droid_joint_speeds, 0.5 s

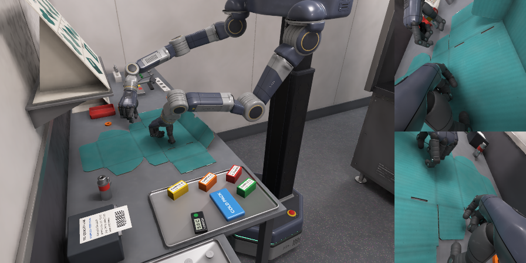R joints 34 70 -89 44 117 -53 -69, 637 -177 17, 6 10 -99, 46 88 12, 30, tips 16 16 107, 16 78 108, 6 44 74, -10 40 66, -22 39 60. L joints -15 39 10 62 26 -84 -63, 565 24 -1, 1 1 -100, -34 94 0, 30, tips 15 -16 107, 16 -78 107, 6 -44 74, -10 -40 66, -21 -39 60. Torso joints 604. Base. Camera 840 926 570, -37 -79 -50, -89 45 -4

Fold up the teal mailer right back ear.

[-0.07, -0.04, 0.00, -0.11, -0.03, 0.00, -0.03, 0.69, 0.000, 0.000, 0.000, 0.000, 0.000, 0.000, 0.000, 0.000, 0.000, 0.000, 0.000, 0.000, 0.000, 0.000, 0.000, 0.00, 0.00, 0.00, 0.00, 0.00, 0.00, 0.00, 0.65, 0.000, 0.000, 0.000, 0.000, 0.000, 0.000, 0.000, 0.000, 0.000, 0.000, 0.000, 0.000, 0.000, 0.000, 0.000, 0.000, 0.000, 0.000, 0.000]
